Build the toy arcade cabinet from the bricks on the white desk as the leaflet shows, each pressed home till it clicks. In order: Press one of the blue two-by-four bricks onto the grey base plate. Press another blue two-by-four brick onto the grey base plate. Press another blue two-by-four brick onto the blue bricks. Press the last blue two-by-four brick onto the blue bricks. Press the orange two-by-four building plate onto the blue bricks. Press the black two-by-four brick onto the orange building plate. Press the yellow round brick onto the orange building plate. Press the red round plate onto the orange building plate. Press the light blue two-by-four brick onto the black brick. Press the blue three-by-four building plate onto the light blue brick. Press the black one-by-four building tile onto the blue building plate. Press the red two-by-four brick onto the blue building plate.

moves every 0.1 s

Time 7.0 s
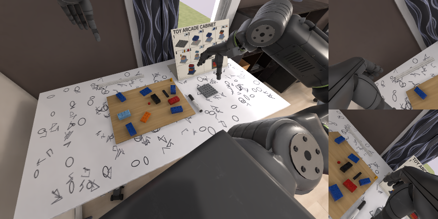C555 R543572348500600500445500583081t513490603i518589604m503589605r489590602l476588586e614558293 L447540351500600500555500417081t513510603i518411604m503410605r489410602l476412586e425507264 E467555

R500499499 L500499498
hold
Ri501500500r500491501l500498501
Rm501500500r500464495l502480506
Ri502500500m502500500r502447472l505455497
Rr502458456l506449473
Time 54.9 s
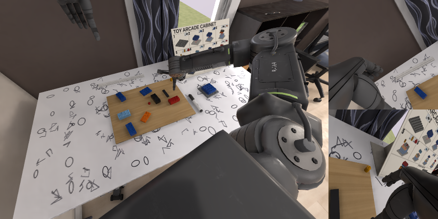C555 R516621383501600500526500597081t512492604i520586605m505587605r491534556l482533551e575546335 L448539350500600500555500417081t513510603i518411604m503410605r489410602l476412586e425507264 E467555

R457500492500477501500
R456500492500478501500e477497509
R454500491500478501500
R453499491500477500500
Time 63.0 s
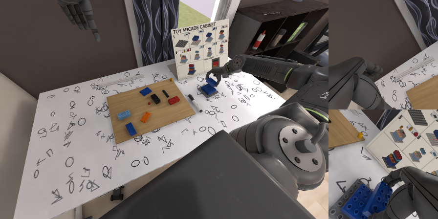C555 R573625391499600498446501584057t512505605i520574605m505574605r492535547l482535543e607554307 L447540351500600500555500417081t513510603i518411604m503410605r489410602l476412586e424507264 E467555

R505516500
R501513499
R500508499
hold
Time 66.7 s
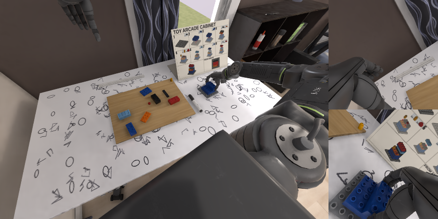C555 R574633392498600499449500586057t513503604i520573605m505573604r492536547l482535543e605554311 L448540351500600500555500417081t513510603i518411604m503410605r489410602l476412586e425507265 E467555

R501497498
R500496498
hold
hold
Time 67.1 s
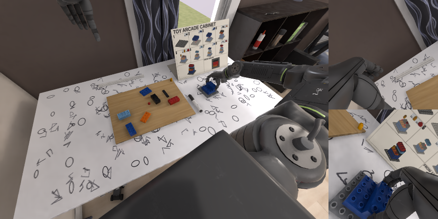C555 R574632392499600498449501586057t513503604i520573605m505573605r492536547l482535543e606554309 L447540351500600500555500417081t513510603i518411604m503410605r489410602l476412586e424507264 E467555

hold
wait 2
R500500498
R500501498
hold
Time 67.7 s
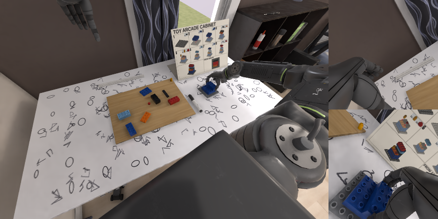C555 R574633392499600498449501586057t513503604i520573605m505573605r492536547l482535543e606554309 L447540350500600500555500417081t513510603i518411604m503410605r489410602l476412586e424507264 E467555

Rt502545489i498478498
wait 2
Rt501524498i500489500m500489499
R499500499t501500500i501500500m500499500
Rt501499500i500501500m500501500
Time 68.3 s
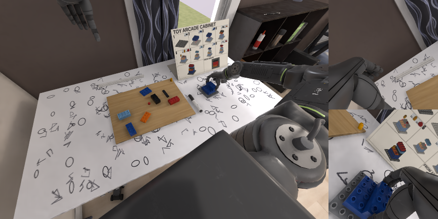C555 R574633392498600499449500586059t513502604i520574606m505574605r492536547l482535543e606554310 L447540351500600500555500417081t513510603i518411604m503410605r489410602l476412586e424507264 E467555

Rt500499500i500502500m500501500
Rt500499500i500502500m500502500
Rt500499500i500503500m500503500
Rt500493499i500508500m500508500r500498502l500500502
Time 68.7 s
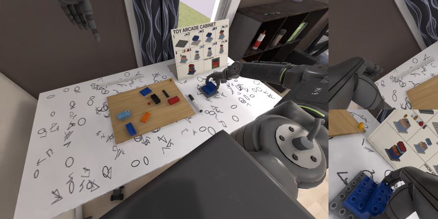C555 R574633392499600498449501586066t513499604i520577606m505577605r492536547l482535543e605554310 L447540351500600500555500417081t513510603i518411604m503410605r489410602l476412586e424507264 E467555

Rt500491499i500512499m500513500r500499503l500499502
Rm500510500r500499506l501498505
Rt500497500i500503499m500504500r500499505l500499503
Rt500500501i500499500m500499500r500500503
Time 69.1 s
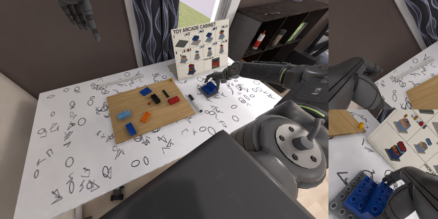C555 R574633392499600498449501586081t513491603i520587605m505588605r492534553l482533547e605554310 L447540351500600500555500417081t513510603i518411604m503410605r489410602l476412586e424507264 E467555

Rr500500502l500500501
Rl501500503
Rt500501500
Rt500501500r500499501
